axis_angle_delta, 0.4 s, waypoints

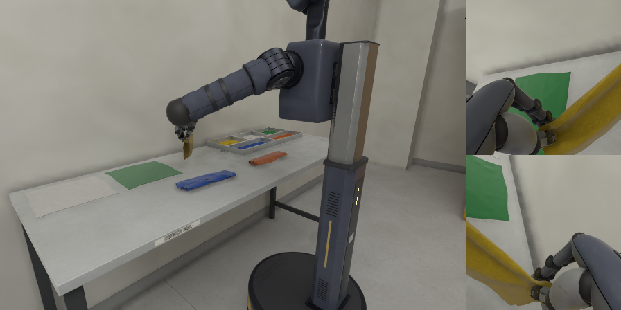R 677 117 941, 2 3 -100, 60 80 3, 0, tips 15 36 125, 23 49 125, 8 50 126, -10 43 56, -22 42 51. L 536 258 940, 3 3 -100, -80 -60 -4, 0, tips 14 -36 125, 24 -51 126, 9 -51 127, -10 -43 56, -22 -41 51. Base. Camera -443 955 1211, 66 -69 -29, -72 -69 0

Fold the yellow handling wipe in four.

right position: -0.1 -0.2 -0.1; gripper: 0.0; thumb: 0.2 2.0 -0.7; index: -0.2 -0.9 -0.4; middle: -0.3 -1.0 -0.6; ring: 0.0 0.0 0.0; little: 0.0 0.0 0.0
left position: -0.2 -0.1 -0.1; rotation: 0.70 0.63 -0.34 0.1; gripper: 0.0; thumb: 0.2 -2.2 -0.8; index: -0.2 1.0 -0.4; middle: -0.3 1.1 -0.6; ring: 0.0 0.0 0.0; little: 0.0 0.0 0.0
